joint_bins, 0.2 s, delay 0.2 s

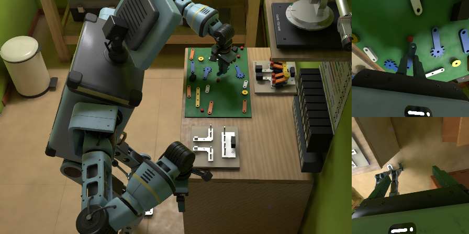R joints 105 87 -66 133 -80 101 -133, 329 -383 222, 0 0 -100, 0 -100 0, 110. L joints 99 65 -87 103 -99 80 82, 474 376 51, 0 0 -100, -69 72 0, 15. Torso joints 428. Base. Camera 417 -1182 1563, -7 64 -76, 100 5 -5

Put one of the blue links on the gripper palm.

128 128 128 128 128 128 128 255 130 106 130 137 125 136 149 0 128 128 128 128
